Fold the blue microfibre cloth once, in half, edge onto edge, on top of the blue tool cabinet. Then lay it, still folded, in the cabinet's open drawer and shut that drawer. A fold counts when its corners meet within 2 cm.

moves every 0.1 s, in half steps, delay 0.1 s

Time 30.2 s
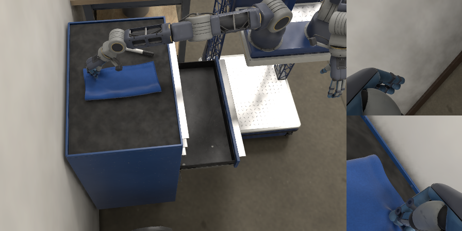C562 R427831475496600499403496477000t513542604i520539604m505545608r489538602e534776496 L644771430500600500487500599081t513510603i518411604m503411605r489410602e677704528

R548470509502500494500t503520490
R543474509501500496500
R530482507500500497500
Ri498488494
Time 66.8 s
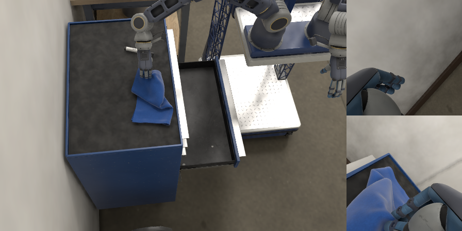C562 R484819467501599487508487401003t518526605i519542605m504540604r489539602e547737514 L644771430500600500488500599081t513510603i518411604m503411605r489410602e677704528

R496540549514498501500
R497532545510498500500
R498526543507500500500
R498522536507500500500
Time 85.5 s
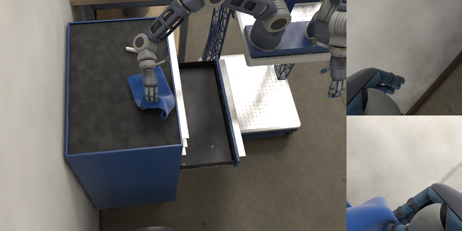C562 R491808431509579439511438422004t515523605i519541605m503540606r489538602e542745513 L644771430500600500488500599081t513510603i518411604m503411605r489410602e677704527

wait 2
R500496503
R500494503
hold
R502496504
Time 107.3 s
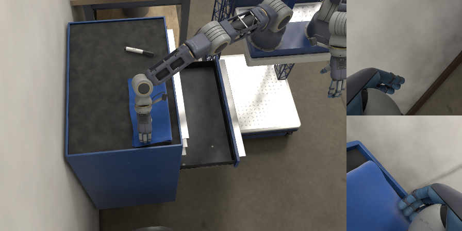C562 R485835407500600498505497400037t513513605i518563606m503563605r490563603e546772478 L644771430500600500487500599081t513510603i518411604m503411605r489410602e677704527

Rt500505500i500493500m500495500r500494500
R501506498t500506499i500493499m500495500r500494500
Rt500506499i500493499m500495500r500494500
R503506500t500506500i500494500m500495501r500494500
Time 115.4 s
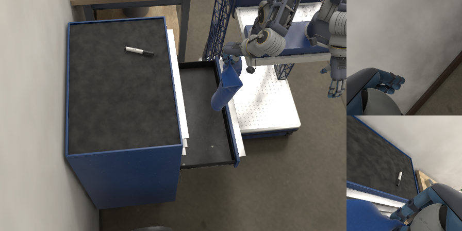C562 R559778454497600505416494554002t504526604i518538604m507544607r489541603e614705512 L644771430500600500488500599081t513510603i518411604m503411605r489410602e677704528

R500560507504538505500
R497564508504538505500
R499568504505538504500
R499568504503538502500
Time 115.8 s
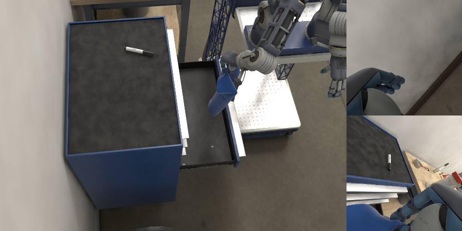C562 R558792455495599510434489575002t503526604i518537604m507544607r489541604e616710497 L644771430500600500488500599081t513510603i518411604m503411605r489410602e677704528

R500566507502536504500
R497562508504538505500
R495560506505538504500
R495558504505536504500t512526491m497488494r501494497
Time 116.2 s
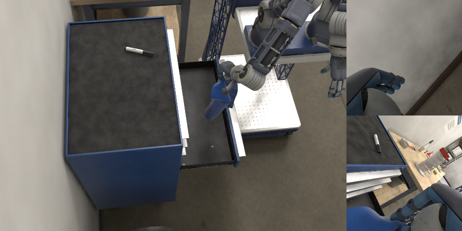C562 R558808456495599515461485591001t503527604i518537604m507544607r489541604e615720478 L644771430500600500488500599081t513510603i518411604m503411605r489410602e677704528

R496560502505534504500
R498576503503528502500
R498594503502520501500
R495600504503516500500
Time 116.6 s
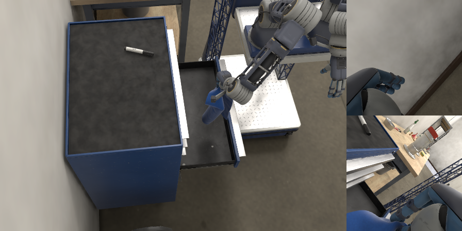C562 R557825456496598519481481596000t502527604i518536603m508544608r488540603e612732465 L644771430500600500488500599081t513510603i518411604m503411605r489410602e677704528

R494598501503516500500e460566450
R494594501503518500500e453564460
R494588501502516501500
R496570502502512501500
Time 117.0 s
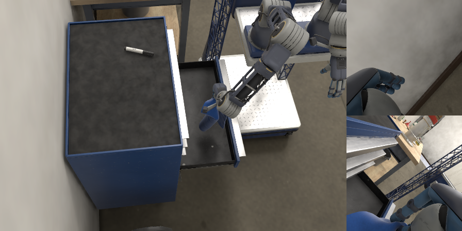C562 R556843456499598521492479597000t502527604i518536603m508543608r488540603e606743457 L644771430500600500488500599081t513510603i518411604m503411605r489410602e677704528

R499548502502508501500
R500524503
R499506502500502500500
hold
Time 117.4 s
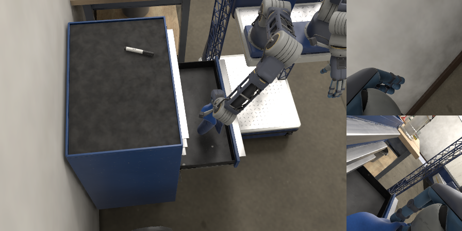C562 R555852456499597523497477597000t502527604i518536603m508543608r488540603e603752452 L644771430500600500488500599081t513510603i518411604m503411605r489410602e677704528

hold
hold
hold
R502498501
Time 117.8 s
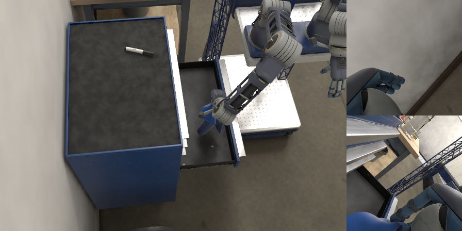C562 R555852456499597523497477597000t502527604i518536603m508543608r488540603e602752452 L644771430500600500488500599081t513510603i518411604m503411605r489410602e677704528

hold
hold
R500498503
hold
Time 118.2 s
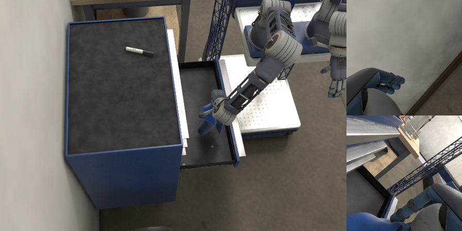C562 R555852456499597523497477597000t502527604i518536603m508543608r488540603e602752452 L644771430500600500487500599081t513510603i518411604m503411605r489410602e677704528

hold
hold
hold
hold
R500518503503500500500
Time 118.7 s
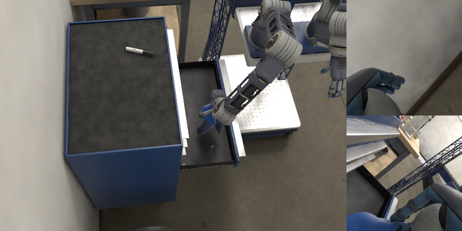C562 R555852456499597523497477597000t502527604i518536603m508543608r488540603e602752452 L644771430500600500488500599081t513510603i518411604m503411605r489410602e677704528

R499538504504500501500
R498556509506500499500
R498562513507500500500
R498560523507500500500
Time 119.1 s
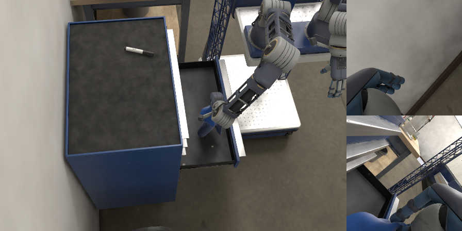C562 R555860457499597525497475597000t502527604i518536603m508544608r488541603e601759449 L644771430500600500488500599081t513510603i518411604m503411605r489410602e677704528

R497556530507500500500
R493554540507500500500
R489552549510498500500
R487548555510498500500e480548493
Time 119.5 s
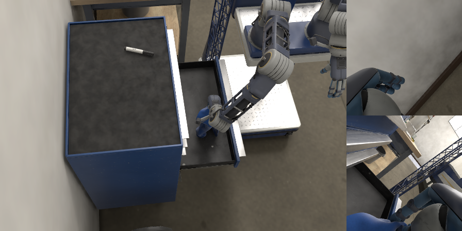C562 R554873463499595531497469595000t502528604i518536603m508544608r488541603e599770445 L644771430500600500488500599081t513510603i518411604m503411605r489410602e677704528

R487546555510500500500e478544496
R487544555510500500500e481550496
R486546559509500502500e482554497
R488544563510498503500e484556498
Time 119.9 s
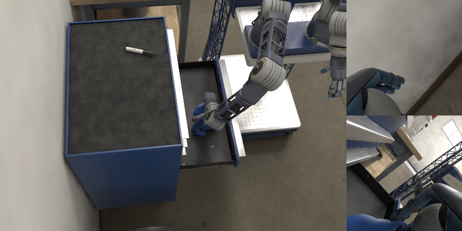C562 R550884476499592540496460592000t502528604i518536603m508544608r488541603e594784444 L644771430500600500487500599081t513510603i518411604m503411605r489410602e677704528

R491542566512498501500
R492538564513498500500
R493536562513498500500
R491534563514496501500
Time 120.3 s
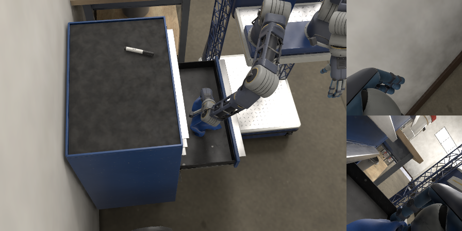C562 R548892488498588547496453588000t502528604i518536603m508544608r488541603e592792444 L644771430500600500488500599081t513510603i518411604m503411605r489410602e677704528

R488532566514496501500
R487532565514496501500
R487530560513496502500
R492524551513496502500
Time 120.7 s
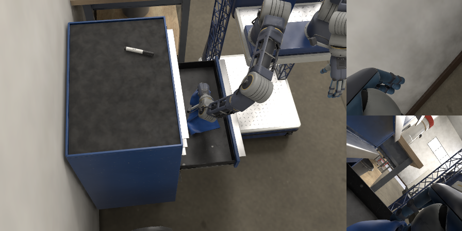C562 R545901503496582557493443582000t502528604i518536603m508544608r488541603e590809446 L644771430500600500488500599081t513510603i518411604m503411605r489410602e677704528

R496516539510498500500
R498508523504498501500e494516505
hold
hold
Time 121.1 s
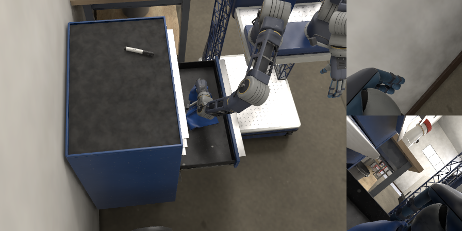C562 R544904510494579561492439579000t502528604i518536603m508544608r488541603e589813447 L644771430500600500488500599081t513510603i518411604m503411605r489410602e677704528

hold
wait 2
R501500498
hold
hold
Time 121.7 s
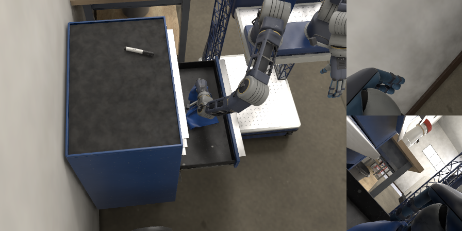C562 R544904510494579561492439579000t502528604i518536603m508544608r488541603e590813447 L644771430500600500488500599081t513510603i518411604m503411605r489410602e677704528

hold
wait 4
R504510511498500499500
R510524520496498499500
R515536526491498498500
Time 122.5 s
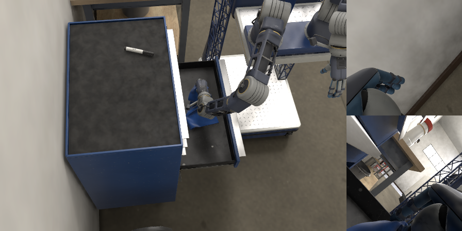C562 R545906511494580560492439579000t502528604i518536603m508544608r488541603e589814447 L644771430500600500488500599081t513510603i518411604m503411605r489410602e677704528

R518544529490498500500
R519548532488498499500
R518548533488498499500
R515542534488498499500
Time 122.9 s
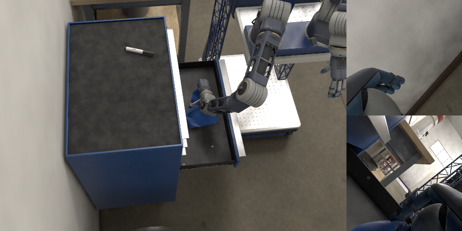C562 R548916517494584554490446583000t502528604i518536603m508544608r488541603e590820449 L644771430500600500488500599081t513510603i518411604m503411605r489410602e677704528

R513538532488498499500
R512534534488498499500
R509530534488500499500
R507526538486500499500
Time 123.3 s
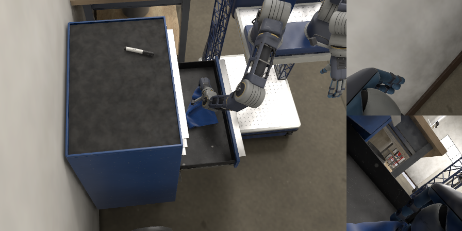C562 R551924524494588547488453587000t502528604i518536603m508544608r488540603e589825451 L644771430500600500488500599081t513510603i518411604m503411605r489410602e677704528

R506522539486500499500
R503516540488500499500
R503512540491500498500
R501506538491500498500
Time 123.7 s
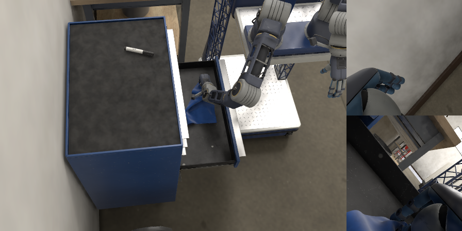C562 R551929532495592539488461591000t502528604i518536603m508544608r488540603e586828453 L644771430500600500487500599081t513510603i518411604m503411605r489410602e677704528

R500504533491500498500
R500500520493500500500
hold
hold
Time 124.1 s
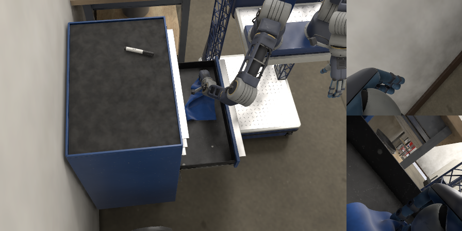C562 R552930537495594534488466593000t502528604i518536603m508544608r488540603e583830455 L644771430500600500487500599081t513510603i518411604m503411605r489410602e677704528

hold
R500498500498500499500
R500496500496500499500t512520494i499496498m496491495r501500499
R500496503494500501500t511503499i501514503m496504498r500510500
R500496503493500500500t510488501i501526503m497519498r499523501
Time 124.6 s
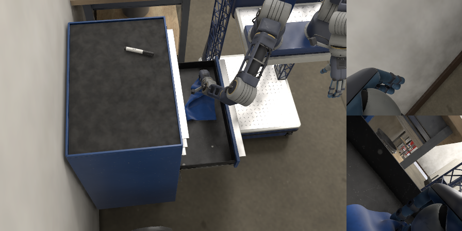C562 R551929537496595532488468594000t502528604i518537604m505545608r488542603e582829455 L644771430500600500488500599081t513510603i518411604m503411605r489410602e677704528

R500494503493500500500t510483501i500527501m499521498r501523499
R499492502493500500500t506482500i498521498m499518497
R499482502491498498500t502491500i499509499m500508499r502508498
R500468503491498498500t500497500m500502500
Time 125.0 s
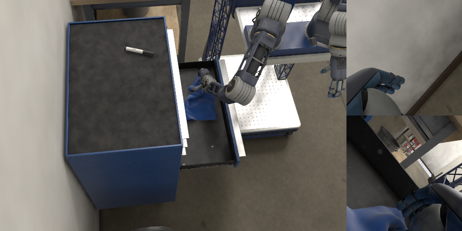C562 R551928537496596528488472595038t512514605i518564605m503565606r489564603e580827455 L644771430500600500487500599081t513510603i518411604m503411605r489410602e677704528

R502454504488496499500t499501500r500501500
R504446505487494498500i500499500
R512444504485492496500t500501500
R522448501482490497500
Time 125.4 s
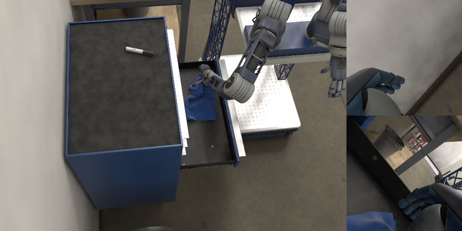C562 R552920537497598520484480597043t512512604i518567605m503567605r490567602e577818453 L644771430500600500487500599081t513510603i518411604m503411605r489410602e677704528

R536446499481486496500e515462484
R545446496481484496500
R541454495482486497500
R528468499487490498500
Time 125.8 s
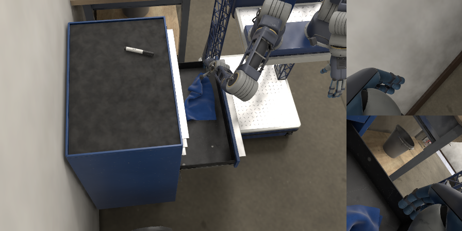C562 R559908536499600506474494596042t513512604i518567605m503567605r489567602e579809450 L644771430500600500487500599081t513510603i518411604m503411605r489410602e677704528

R516482502
hold
hold
hold
